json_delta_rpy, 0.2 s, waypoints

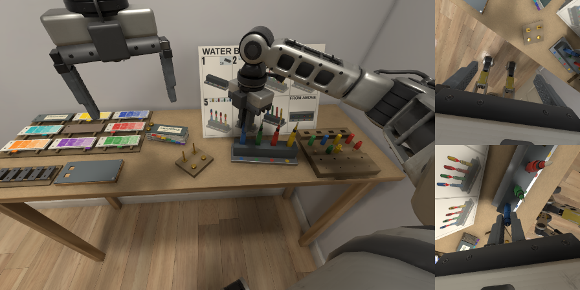R 451 -271 123, 0 1 -100, -97 -23 0, 13. L 403 -15 292, 0 0 -100, 0 -100 0, 110. Camera 114 -33 447, 65 -29 -71, -41 -91 0

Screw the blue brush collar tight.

{"right": {"position": {"x": -0.1, "y": -0.1, "z": -0.1}, "rotation": {"roll": -0.5, "pitch": 0.1, "yaw": -28.0}, "grip": 0.00}, "left": {"position": {"x": 0.0, "y": -0.2, "z": 0.1}}}
